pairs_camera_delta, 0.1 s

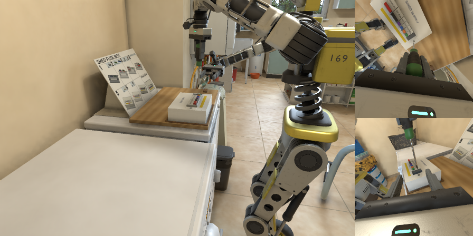R 153 -212 1204, -44 48 -76, -90 -17 41, 60. L 100 -287 1082, 1 92 39, -50 -34 80, 29. Base. Camera 1277, -1 -92 -39

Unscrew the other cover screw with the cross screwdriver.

R: position x=+0 y=+0 z=+0 | L: position x=-3 y=-5 z=-13 rotation rx=+0.1 ry=+16.1 rz=+6.9 grip=-10 | base forward=+0 left=+0 turn_left=+0.0
